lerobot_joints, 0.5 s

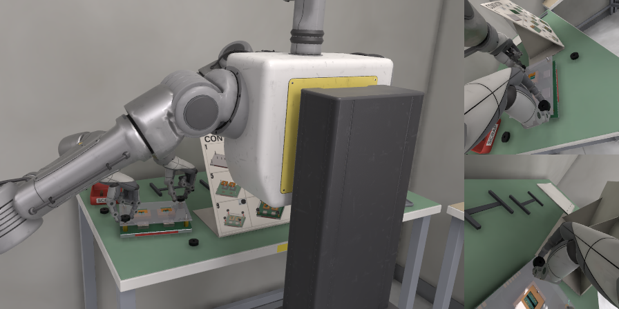R joints 100 0 -114 68 -79 88 -17, 510 76 64, 0 -1 -100, 16 -99 1, 12, tips 15 30 134, 16 68 135, 7 48 68, -11 47 60. L joints 8 60 -21 130 80 -70 -35, 442 271 63, 1 0 -100, -17 99 0, 11, tips 16 -33 134, 16 -71 135, 7 -49 68, -11 -46 60. Torso joints 814. Base. Camera -638 564 589, 83 -48 -30, -49 -87 4
{"right_j1.pos": 100.2, "right_j2.pos": 0.1, "right_j3.pos": -114.3, "right_j4.pos": 67.5, "right_j5.pos": -78.7, "right_j6.pos": 87.5, "right_j7.pos": -17.5, "right_grip.pos": 11, "right_thumb_x.pos": 15.3, "right_thumb_y.pos": 30.4, "right_thumb_z.pos": 133.8, "right_index_x.pos": 16.4, "right_index_y.pos": 68.0, "right_index_z.pos": 135.2, "right_middle_x.pos": 7.3, "right_middle_y.pos": 48.4, "right_middle_z.pos": 67.6, "right_ring_x.pos": -10.8, "right_ring_y.pos": 47.1, "right_ring_z.pos": 60.0, "left_j1.pos": 8.2, "left_j2.pos": 59.5, "left_j3.pos": -20.7, "left_j4.pos": 130.1, "left_j5.pos": 79.8, "left_j6.pos": -69.6, "left_j7.pos": -35.0, "left_grip.pos": 10, "left_thumb_x.pos": 15.7, "left_thumb_y.pos": -33.0, "left_thumb_z.pos": 133.6, "left_index_x.pos": 16.3, "left_index_y.pos": -71.1, "left_index_z.pos": 135.2, "left_middle_x.pos": 7.1, "left_middle_y.pos": -48.7, "left_middle_z.pos": 67.7, "left_ring_x.pos": -10.8, "left_ring_y.pos": -46.4, "left_ring_z.pos": 60.1, "t1.pos": 813.6, "forward.pos": 0.0, "left.pos": 0.0, "turn_left.pos": 0.0}

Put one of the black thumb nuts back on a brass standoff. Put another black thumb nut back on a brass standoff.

{"right_j1.pos": 100.1, "right_j2.pos": 0.0, "right_j3.pos": -114.4, "right_j4.pos": 67.3, "right_j5.pos": -78.6, "right_j6.pos": 87.6, "right_j7.pos": -17.4, "right_grip.pos": 14, "right_thumb_x.pos": 15.1, "right_thumb_y.pos": 28.3, "right_thumb_z.pos": 134.0, "right_index_x.pos": 16.4, "right_index_y.pos": 70.4, "right_index_z.pos": 135.5, "right_middle_x.pos": 7.3, "right_middle_y.pos": 47.9, "right_middle_z.pos": 68.1, "right_ring_x.pos": -10.8, "right_ring_y.pos": 46.5, "right_ring_z.pos": 60.1, "left_j1.pos": 8.5, "left_j2.pos": 59.7, "left_j3.pos": -20.7, "left_j4.pos": 129.8, "left_j5.pos": 80.8, "left_j6.pos": -69.9, "left_j7.pos": -36.1, "left_grip.pos": 13, "left_thumb_x.pos": 15.7, "left_thumb_y.pos": -32.2, "left_thumb_z.pos": 133.7, "left_index_x.pos": 15.8, "left_index_y.pos": -74.0, "left_index_z.pos": 135.6, "left_middle_x.pos": 7.0, "left_middle_y.pos": -47.9, "left_middle_z.pos": 68.3, "left_ring_x.pos": -10.8, "left_ring_y.pos": -46.0, "left_ring_z.pos": 60.5, "t1.pos": 813.4, "forward.pos": 0.0, "left.pos": 0.0, "turn_left.pos": 0.0}
